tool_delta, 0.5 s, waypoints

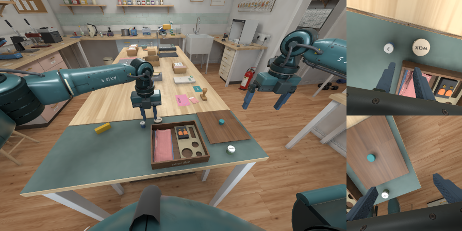R 335 272 369, 1 100 0, 100 -1 -3, 110. L -104 355 400, 0 100 0, 99 0 15, 36. Base. Camera 437, 0 66 75, 100 0 0

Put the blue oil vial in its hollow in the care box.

L519458518500500500500 B500500500
